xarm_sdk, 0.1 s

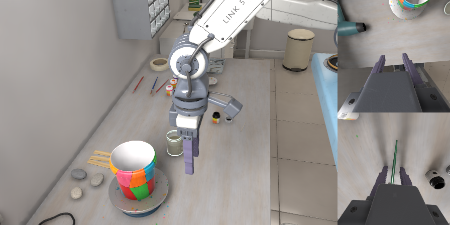R 764 -328 15, 3 17 -99, -98 17 0, 31. L 650 220 282, 0 0 -100, 0 -100 0, 44. Camera 547 680 738, 25 -78 -57, -96 -26 -6
right.set_servo_cartesian([764.2, -328.2, 14.9, 180.0, 9.8, -99.9])
right.set_gripper_position(327)
left.set_servo_cartesian([650.0, 219.7, 281.9, 179.9, 0.0, -0.2])
left.set_gripper_position(469)

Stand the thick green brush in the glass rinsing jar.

right.set_servo_cartesian([764.0, -328.3, 14.8, 180.0, 9.8, -100.0])
right.set_gripper_position(273)
left.set_servo_cartesian([649.9, 219.7, 282.0, 179.9, 0.0, -0.2])
